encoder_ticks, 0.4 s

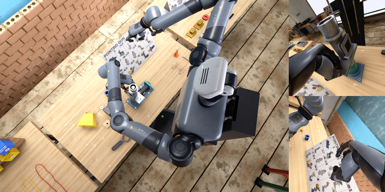R joints 40 121 -60 135 89 -23 17, 470 -372 333, 0 0 -100, 94 34 1, 16, tips 17 24 108, 26 68 109, 6 44 75, -13 40 66. L joints 74 8 -77 60 113 -90 -91, 448 -99 183, -8 16 -98, 92 40 -1, 18, tips 17 -29 124, 25 -64 124, 6 -62 124, -13 -42 58. Torso joints 748. Base. Camera 229 252 1302, 8 -28 -96, -96 -28 0
2501,3429,1367,3579,3059,1784,2242,16,17,24,108,26,68,109,6,44,75,-13,40,66,2892,2138,1174,2731,3333,1026,1016,18,17,-29,124,25,-64,124,6,-62,124,-13,-42,58,748,0,0,2048

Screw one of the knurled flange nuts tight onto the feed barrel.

2501,3431,1366,3579,3065,1786,2237,16,17,23,108,26,68,109,6,44,75,-13,40,66,2838,2324,1166,2985,3299,1313,1409,21,17,-28,123,25,-67,124,6,-65,124,-13,-40,61,748,0,0,2048
